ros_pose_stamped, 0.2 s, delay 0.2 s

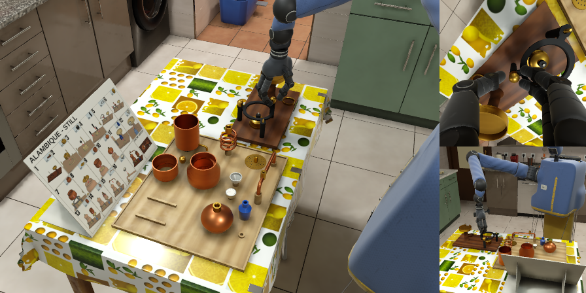R 746 -275 111, 0 0 -100, 38 92 0, 27, tips 0 -26 176, 15 24 178, -15 24 178. Base. Camera -27 792 1046, 52 -53 -67, -71 -71 0
pose: {position: {x: 0.7458, y: -0.2750, z: 0.1107}, orientation: {x: -0.194, y: -0.981, z: 0.000, w: 0.000}}
gripper: {position: 0.0275}
thumb: {thumb_x: 0.0000, thumb_y: -0.0257, thumb_z: 0.1765}
index: {index_x: 0.0152, index_y: 0.0243, index_z: 0.1780}
middle: {middle_x: -0.0152, middle_y: 0.0242, middle_z: 0.1778}
base: {forward: 0.0000, left: 0.0000, turn_left: 0.000}

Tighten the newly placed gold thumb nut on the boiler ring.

pose: {position: {x: 0.7483, y: -0.2750, z: 0.1111}, orientation: {x: 0.158, y: -0.987, z: -0.001, w: 0.001}}
gripper: {position: 0.0277}
thumb: {thumb_x: 0.0000, thumb_y: -0.0263, thumb_z: 0.1764}
index: {index_x: 0.0152, index_y: 0.0246, index_z: 0.1780}
middle: {middle_x: -0.0152, middle_y: 0.0250, middle_z: 0.1778}
